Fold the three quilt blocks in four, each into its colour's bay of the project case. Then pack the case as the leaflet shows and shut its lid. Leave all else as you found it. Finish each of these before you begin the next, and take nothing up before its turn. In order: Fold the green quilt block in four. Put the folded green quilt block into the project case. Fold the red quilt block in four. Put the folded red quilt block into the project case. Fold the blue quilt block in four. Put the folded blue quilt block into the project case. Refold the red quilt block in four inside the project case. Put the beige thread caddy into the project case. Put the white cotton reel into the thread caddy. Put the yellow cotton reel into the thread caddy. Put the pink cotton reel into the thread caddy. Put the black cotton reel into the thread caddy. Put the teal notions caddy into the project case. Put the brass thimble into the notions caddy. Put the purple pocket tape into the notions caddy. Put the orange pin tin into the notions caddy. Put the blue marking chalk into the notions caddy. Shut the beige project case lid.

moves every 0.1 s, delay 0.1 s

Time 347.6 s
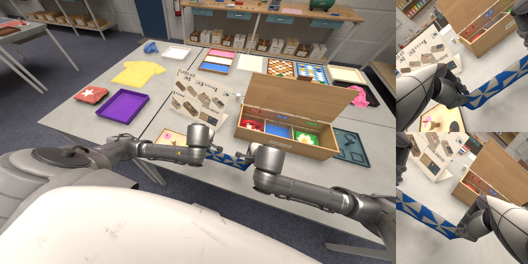C554 R560647315496599490537511592000t516538635i519554635m507554637r489551632e630603253 L513647333497599490464490407000t517459635i525445636m506447636r489449632e421621316 E520554

Rt503528489 Lt503474489
Rt503528489 Lt503474489
Rt503528489 Lt503474489
Rt503528489 Lt503474489
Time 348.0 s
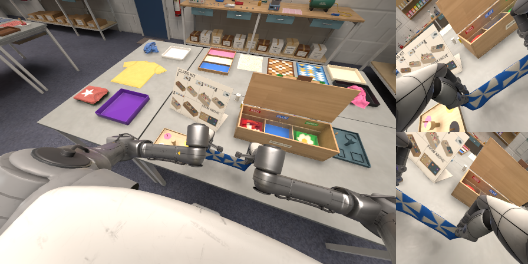C554 R560647315496599490537511592000t516538635i519554635m507554637r489551632e630603253 L513647333497599490464490407000t517459635i525445636m506447636r489449632e421621316 E520554

Rt503528489 Lt503474489
Rt503528489 Lt503474489
Rt503528489 Lt503474489
Rt503528489 Lt503474490
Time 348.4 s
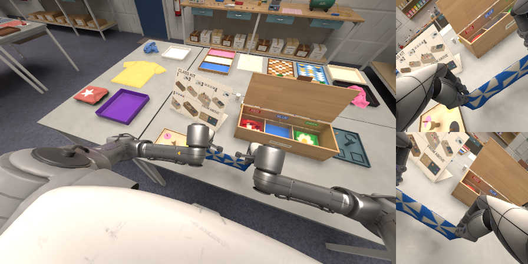C554 R560647315496599490537511592000t516538635i519554635m507554637r489551632e630603253 L513647333497599490464490407000t517459635i525445636m506447636r489449632e421621316 E520554

Rt503528489 Lt503474490
Rt503528489 Lt503474489
Rt503528489 Lt503474489
Rt503528489 Lt503474489
Rt503528489 Lt503474490
Rt503528489 Lt503474490
Rt503528489 Lt503474489
Rt503528489 Lt503474489
Rt503528489 Lt503474489
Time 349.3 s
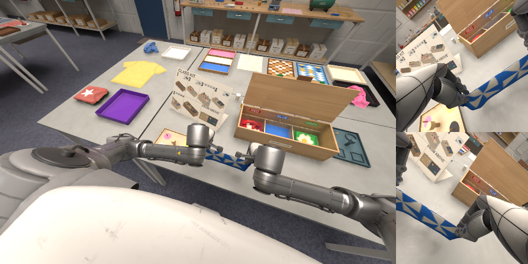C554 R560647315496599490537511592000t516538635i519554635m507554637r489551632e630603253 L513647333497599490464490407000t517458635i525445636m506446636r489449632e421621316 E520554

Rt503528489 Lt503474489
Rt503528489 Lt503474490
Rt503528489 Lt503474490
Rt503528489 Lt503474489
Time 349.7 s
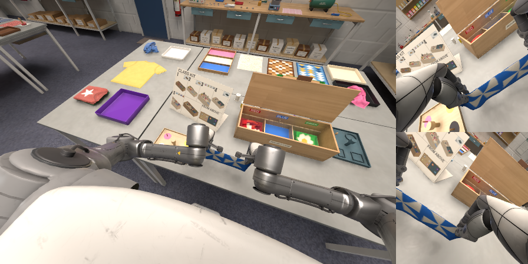C554 R560647315496599490537511592000t516539635i519554635m507554637r489551632e630603253 L513647333497599490464490407000t517458635i525445636m506446636r489449632e421621316 E520554

Rt503528489 Lt503475489
Rt503528489 Lt503475489
Rt503528489 Lt503475490
Rt503528489 Lt503475490
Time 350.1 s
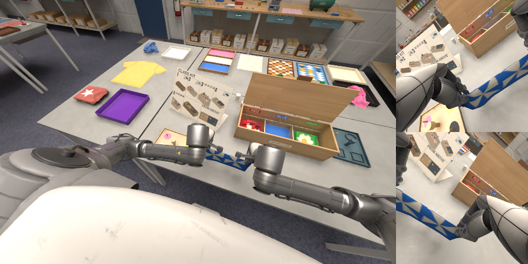C554 R560647315496599490537511592000t516539635i519554635m507554637r489551632e630603253 L513647333497599490464490407000t517458635i525445636m506446636r489449632e421621316 E520554

Rt503528489 Lt503475490
Rt503527489 Lt503475490
Rt503528489 Lt503475490
Rt503527489 Lt503475490
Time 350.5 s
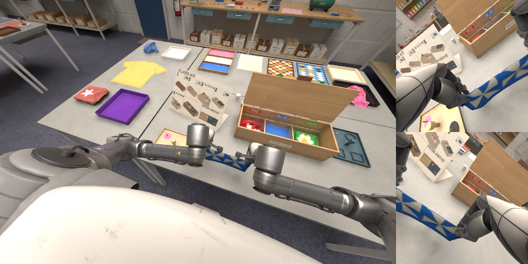C554 R560647315496599490537511592000t516539635i519554635m507554637r489551632e630603253 L513647333497599490464490407000t517458635i525445636m506446636r489449632e421621316 E520554

Rt503527489 Lt503475490
Rt503527489 Lt503475490
Rt503528489 Lt503475490
Rt503528489 Lt503475490
Rt503528489 Lt503475490
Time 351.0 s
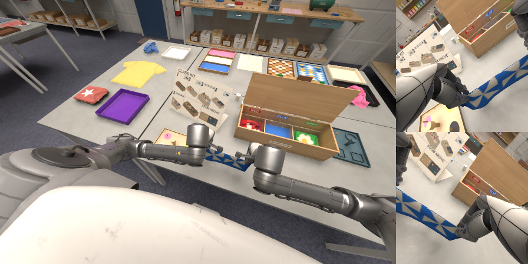C554 R560647315496599490537511592000t516538635i519554635m507553637r489551632e630603253 L513647333497599490464490407000t517458635i525444636m506446636r489449632e421621316 E520554

Rt503528489 Lt503475490
Rt503528489 Lt503475490
Rt503528489 Lt503475490
Rt503528489 Lt503475490
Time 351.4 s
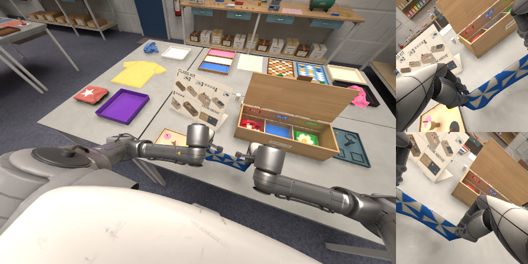C554 R560647315496599490537511592000t516538635i519554635m507553637r489551632e630603253 L513647333497599490464490407000t517458635i525444636m506446637r489449632e421621316 E520554

Rt503528489 Lt503475490
Rt503528489 Lt503475490
Rt503528489 Lt503475490
Rt503528489 Lt503475490
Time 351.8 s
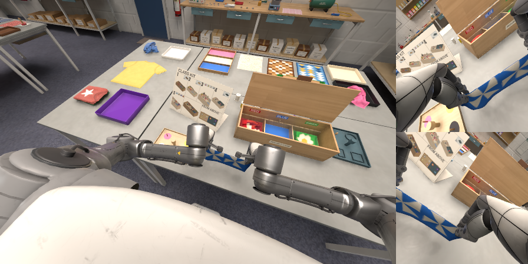C554 R560647315496599490537511592000t516538635i519554635m507553637r489551632e630603253 L513647333497599490464490407000t517458635i525444636m506446637r489449632e421621316 E520554

Rt503528489 Lt503475490
Rt503528489 Lt503475490
Rt503528489 Lt503475490
Rt503528489 Lt503475490
Rt503528489 Lt503475490
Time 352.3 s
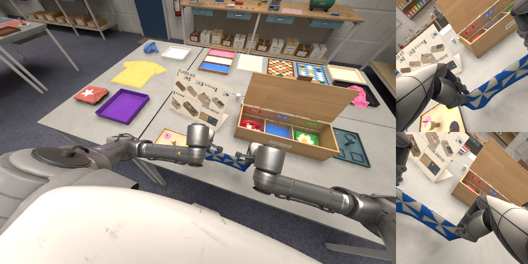C554 R560647315496599490537511592000t516538635i519554635m507553637r489551632e630603253 L513647333497599490464490407000t517458635i525444636m506446637r489449632e421621316 E520554

Rt503528489 Lt503475490
Rt503528489 Lt503475490
Rt503528489 Lt503475490
Rt503528489 Lt503475490
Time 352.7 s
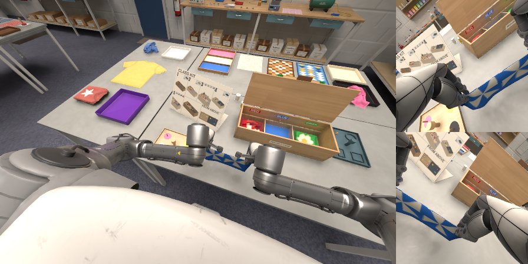C554 R560647315496599490537511592000t516538635i519554635m507553637r489551632e630603253 L513647333497599490464490407000t517458635i525444636m506446636r489449632e421621316 E520554

Rt503528489 Lt503475490
Rt503528489 Lt503475490
Rt503528489 Lt503475490
Rt503528489 Lt503475490
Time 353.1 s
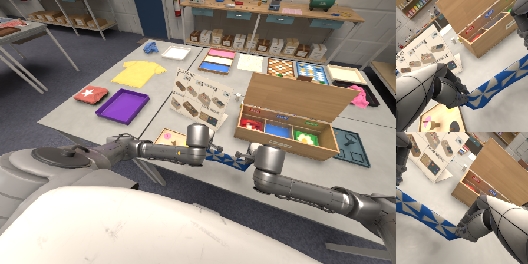C554 R560647315496599490537511592000t516538635i519554635m507553637r489551632e630603253 L513647333497599490464490407000t517458635i525444636m506446637r489449632e421621316 E520554

Rt503528489 Lt503475490
Rt503528489 Lt503475490
Rt503528489 Lt503475490
Rt503528489 Lt503475490
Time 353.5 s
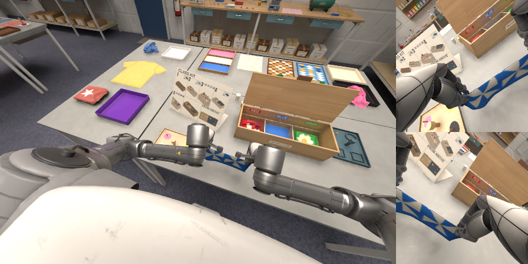C554 R560647315496599490537511592000t516538635i519554635m507553637r489551632e630603253 L513647333497599490464490407000t517458635i525444636m506446637r489449632e421621316 E520554

Rt503528489 Lt503475490
Rt503528489 Lt503475490
Rt503528489 Lt503475490
Rt503528489 Lt503475490
Rt503528489 Lt503475490
Rt503528489 Lt503475490
Rt503528489 Lt503475490
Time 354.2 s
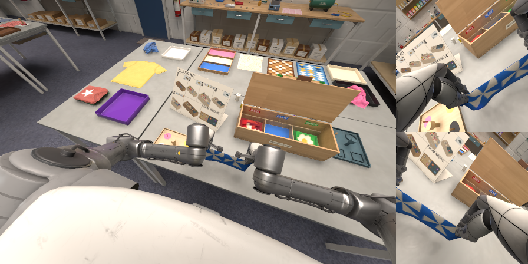C554 R560647315496599490537511592000t516539635i519554635m507553637r489551632e630603253 L513647333497599490464490407000t517458635i525444636m506446637r489449632e421621316 E520554

Rt503528489 Lt503475490
Rt503528489 Lt503475490
R501501498t503528489 L498501500t503475490
R501505498497500501500t503527489 L498505500498500501500t503475490
R501509498495500502500t503527489 L498509500495500502500t503475490
R502513501496500501500t503528490 L499513502496500502500t503475490
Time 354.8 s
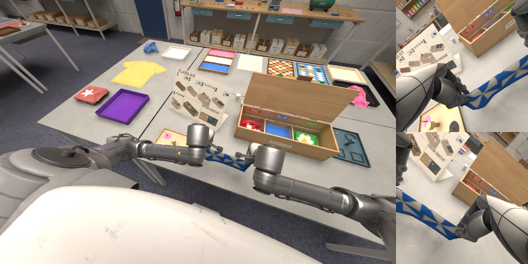C554 R560648315495599489536512592000t516538635i519554635m507553637r489551632e630604253 L513648333496599489464489407000t517458635i525444636m506446637r489449632e421621316 E520554

R503516503497500501500t503528490 L500516505497500502500t503475490
R504516506t503528490 L501516507498500501500t503475490e499497502
R505515508498500500500t503527489 L501515509498500501500t503475490
R505514509498500500500t503527489 L502514510498500501500t503475490
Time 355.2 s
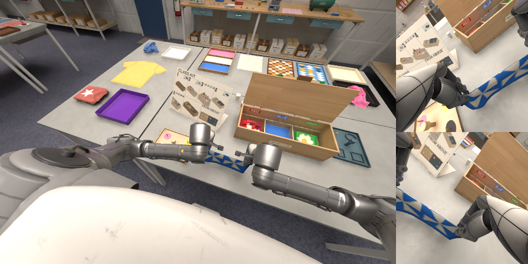C554 R561654317493598484536518592000t516539635i519554635m507554637r489551632e630605253 L514654335494598484464483408000t517458635i525444636m506446637r489449632e421621316 E520554

R505514511498500501500t503527489 L503513511498500501500t503475490
R506513512498500501500t503527489 L503512512498500501500t503475490
R507512512498500501500t503527489 L503512513t503475490
R507512512498500501500t503528489 L503512513498500500500t503475490
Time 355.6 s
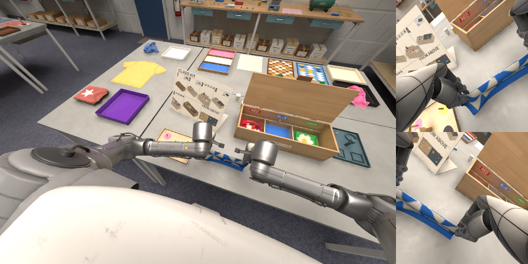C554 R562660321492598480536521591000t516539635i519554635m507553637r489551632e629605254 L516660339492598480464479409000t517458635i525444636m506446637r489449632e423621317 E520554

R506512511498500501500t503528489 L503512512498500501500t503475490
R506512511498500500500t503528489e499497507 L503512512498500501500t503475490
R507512511498500500500t503528489 L504512513498500501500t503475490
R507512512498500501500t503528489 L504512513498500501500t503475490
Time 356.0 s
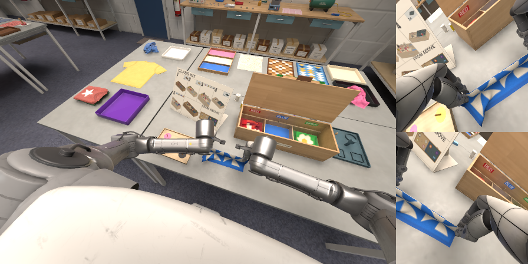C554 R564665326491597477535525590000t516539635i519554635m507553637r489551632e628605256 L518665344491597477465475410000t517458635i525444636m506446637r489449632e425620319 E520554

R507511512498500501500t503528489 L504512513498500501500t503475490
R507511512498500501500t503528489 L503511513498500501500t503475490
R507511512498501501500t503527489 L503510514498500500500t503475490
R506511512498501500500t503527489 L503511514498500500500t503475490
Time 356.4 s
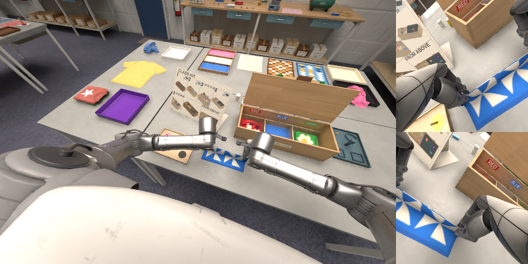C554 R567670332489596473535529589000t516539635i519554635m507553637r489551632e626604259 L520670350489596473465471411000t517458635i525444636m506446637r489449632e429620320 E520554

R506510512498500500500t503528490 L503511514498500501500t503475490
R507510513498500501500t503528490 L503511513498500501500t503475490
R507510513498500501500t503527489 L504510513t503475490
R506508511t503527489 L503508511499500501500t503475490
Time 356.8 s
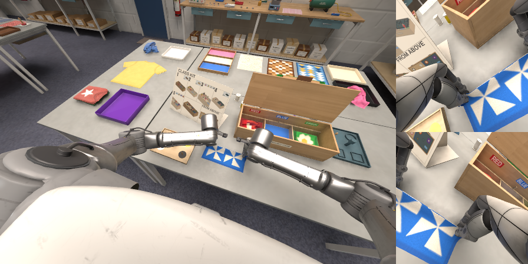C554 R569675337488594469535533588000t516539635i519554635m507554637r489551632e624605262 L522675355488595470465468412000t517458635i525444636m506446637r489449632e433619322 E520554

R505505507499500500500t503527489 L501505508t503475490
R503503503t503527489 L500502504500499500500t503475490
Rt503527489 Lt503475490e501497504
Rt503527489 L498500500500500500500t503475490
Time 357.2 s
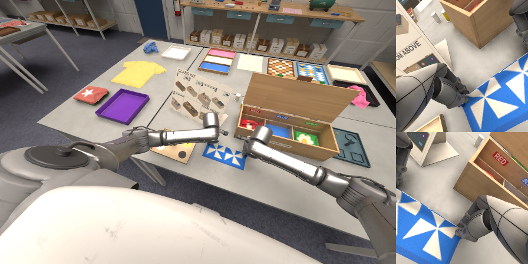C554 R570678341487594468534535587000t516539635i519554635m507553637r489551632e622605264 L523678359488594468466466412000t517458635i525444636m506446637r489449632e436619323 E520554

Rt503528489 Lt503475490
Rt503528489 Lt503475490
Rt503528489 Lt503475490
Rt503527489 Lt503475490
Rt503527489 Lt503475490
Rt503528489 Lt503475490
Rt503528489 Lt503475490
Rt503528489 Lt503475490
Rt503527489 Lt503475490
Rt503527489 Lt503475490
Rt503528489 Lt503475490
Rt503528489 Lt503475490
Rt503528489 Lt503475490
Rt503527489 Lt503475490
Rt503527489 Lt503475490
Rt503528489 Lt503475490
Rt503528489 Lt503475490
Rt503528489 Lt503475490
Rt503527489 Lt503475490
Rt503527489 Lt503475490
Rt503528489 Lt503475490
Rt503528489 Lt503475490
Rt502523491i503488495m499495496r499503500 Lt502480492i497513495m500505496r500497500
R502499499t501508496i504498498m500506498r499509500 L498500501t500495497i499499499m500495498r500487501
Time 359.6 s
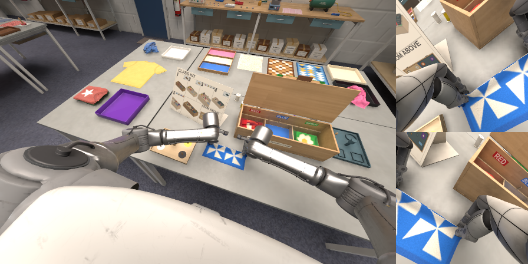C554 R570678341487594468534535587000t516539635i519554635m507553636r489551632e622605264 L523678359488594468466466412000t517458635i525444636m506446637r489449632e436618324 E520554

R502499500t499494499i504515501m500515499r500514500 Lt498509499i500486500m500487498r500483501
Rt498490500i502518501m500515499r500517501 L499499501t498513500i500485499m500485499r500484500
Rt498488501i502517500m499512500r500512500 L499499501t498515501i499486499m500487501r500491499
R500499500t499494500i501506499m500505500 L500499501t499507501i499494500m500494501r500495499
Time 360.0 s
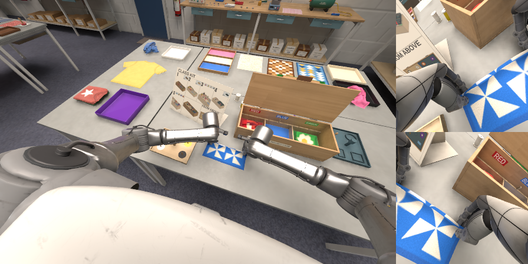C554 R571677341487594468535535587015t516535634i524566636m507567635r489566632e622604264 L523678359488594468466466412014t516464634i526433636m506434634r489432632e436618324 E520554

R500499501m500501500 Lt500502500i499499500
Ri500499500 L501499500i500501500
L500499500
hold
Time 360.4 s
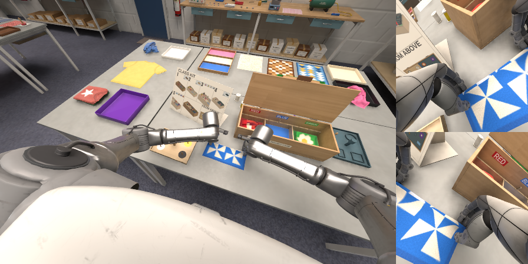C554 R571677342487594468535535587027t515529634i525572635m507572635r488572631e622604265 L523678360488594468466466412027t515471634i525428635m507428635r489428631e436617325 E520554

hold
R501496502501500499500 L501497502501500499500
R502494505503500499500 L502494505503500499500
R502491506504500499500e502495503 L502491505504500499500
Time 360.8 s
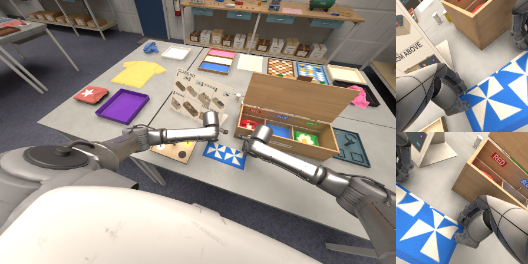C554 R571677342488594469535533588026t515529634i525572635m507572635r488572631e622604265 L524677361488594469466467412026t515471634i525428635m507428635r489428631e436617325 E520554

R502490504504500498500 L501490504504500498500
R501488501505500498500 L500488502505500498500
R500487499506500498500 L499487499505500498500
R499486498505500498500 L499486498505500498500
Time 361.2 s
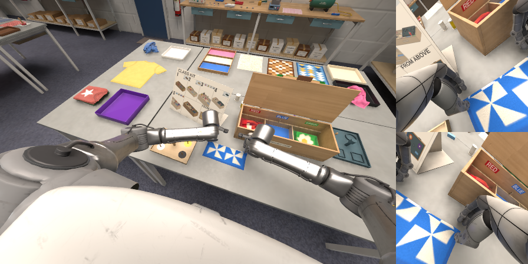C554 R572673344490596475535526590026t515529634i525572635m507572635r488572631e624603265 L524673363491597476465474410026t515471634i525428635m507428635r489428631e435617325 E520554

R499486498505500498500 L499486498505500498500
R499486499505500498500 L499486499505500498500
R499485499505500498500 L500485499505500498500
R499487498504500498500 L500487498505500498500
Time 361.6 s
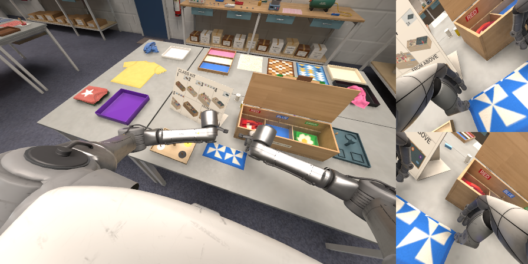C554 R572667345493598483536518591026t515529634i525572635m507572635r488572631e626602263 L524667363494598483464482408026t515471634i525428635m507428635r489428631e432617325 E520554

R499490498503500499500 L500490498
R499494499 L499494498
L500497499501500500500
hold
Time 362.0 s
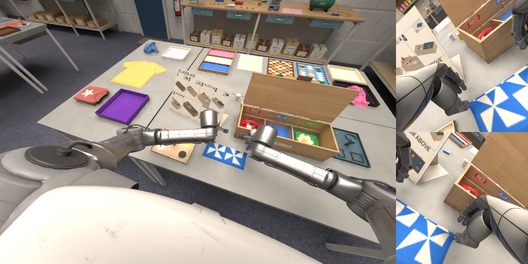C554 R572663345495599487537514592026t515529634i525572635m507572635r488572631e627602262 L524663363495599487464486408026t515471634i525428635m507428635r489428631e431617324 E520554

hold
R496499498501496500500t500498500i500502500m500503500r500503500 L494497499500502500500t500502500i500498500m500498500r500498500
R493499497502491499500t499494500i500506500m500506500r500506500e504495501 L489495499501505499500t499505500i500495500m500495500r500495500
R490500497502487499500t499491500i500509500m500509500r500509500 L485493499502507499500t499508500i500492500m500492500r500492500
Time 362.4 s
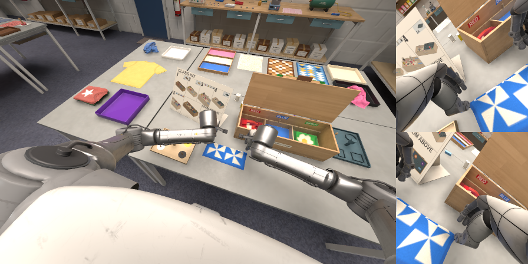C554 R571663344495599487533514594029t515528634i525573635m507573635r488574631e626602262 L523663363495599488462487408029t515472634i525427635m507427635r489426631e430616324 E520554

R489499497502484500500t498490500i500510500m500510500r500510500 L483491499502508499500t498510500i500490500m500490500r500490500
R488499497502483501500t498490500i500511500m500511500r500511500 L482490499502509499500t498511500i500489500m500489500r500489500
R488499497503483500500t498490500i500511500m500510500r500511500 L483491499502509499500t498511500i500489500m500489500r500489500e476487503
R488499497503483500500i500507500m500507500 L483491499501508498500
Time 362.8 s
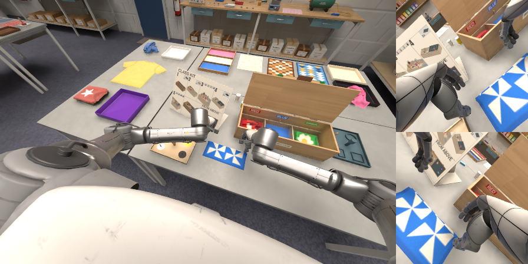C554 R567663344499599490510511599055t513516634i525587635m507587635r488587632e629599262 L516659363495600492451491414054t513484634i525414635m507414636r489414631e421613324 E520554

R489499497502483500500 L483491498501508498500i500496500
R489499497502484501500 L483492497502509499500
R489499497503484501500t500499500 L483492497502509499500
R489499497502483501500 L483492498501510499500
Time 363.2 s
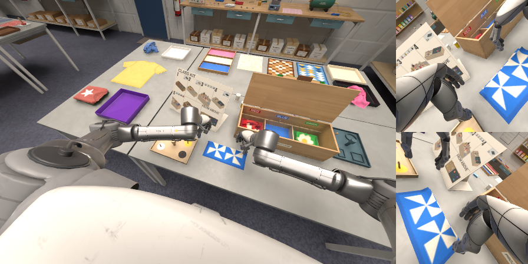C554 R562663343501600493485507599065t512511634i525591635m507592635r488592632e631597262 L509656362496600495440494420065t512489634i525409635m507409635r489408631e410608324 E520554

R489499497501483501500e504487508 L484492497501512499500
R490500498501483501500e503486509 L484492497501514499500
R489500498501483501500e502487509 L484492497500515499500
R489501498501484501500e501488510 L485492497500515498500
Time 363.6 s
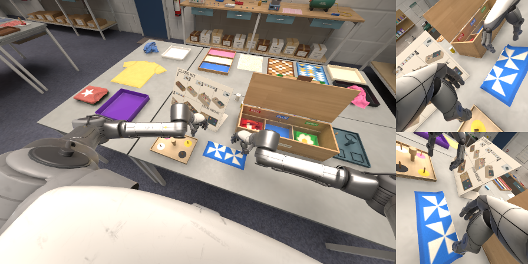C554 R557664342502600496460505592065t512510634i525591635m507592635r488592632e632593264 L502653362497600498426496433065t512489634i525409635m507409635r489408631e400601324 E520554

R489502497501484501500 L485492496500515498500
R490502497501483501500 L485492496500515499500
R490502498501483501500 L485492496500515499500
R489503498501483501500 L485492496500515499500
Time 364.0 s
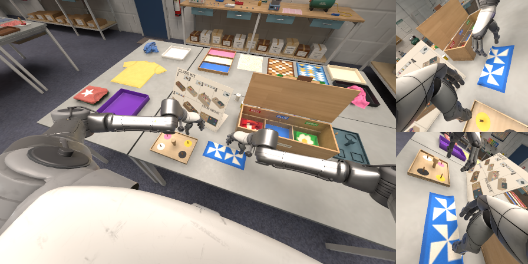C554 R552665341502600498438503579065t512510634i525591635m507592635r488592632e633588268 L496650360498600499412498452065t512489634i525409635m507409635r489408631e391590324 E520554

R489504497501483501500 L485493496500515499500
R490505498500483501500 L486493496500515499500
R491505498500483501500 L487493496500515499500
R492506498501485501500 L489492496500515499500
